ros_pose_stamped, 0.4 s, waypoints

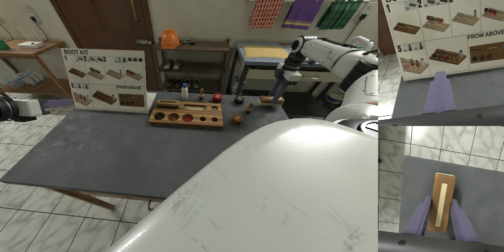R 272 -767 855, -1 0 -100, -72 70 0, 39. L 769 65 953, 59 -60 -54, -71 -70 0, 0. Base. Head -40 49. Camera 130 -50 1277, 51 -42 -75, -64 -77 0
right_pose: {position: {x: 0.2725, y: -0.7674, z: 0.8554}, orientation: {x: 0.389, y: -0.921, z: -0.001, w: 0.004}}
right_gripper: {position: 0.0391}
left_pose: {position: {x: 0.7691, y: 0.0649, z: 0.9531}, orientation: {x: 0.809, y: -0.338, z: 0.443, w: 0.187}}
left_gripper: {position: 0.0000}
base: {forward: 0.0000, left: 0.0000, turn_left: 0.000}
head: {pan: -0.698, tilt: 0.850}

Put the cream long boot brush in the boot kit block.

right_pose: {position: {x: 0.2877, y: -0.7434, z: 0.9044}, orientation: {x: 0.385, y: -0.923, z: -0.004, w: 0.000}}
right_gripper: {position: 0.0000}
left_pose: {position: {x: 0.7692, y: 0.0650, z: 0.9530}, orientation: {x: 0.809, y: -0.338, z: 0.443, w: 0.187}}
base: {forward: -0.0001, left: 0.0000, turn_left: 0.000}
head: {pan: -0.697, tilt: 0.850}
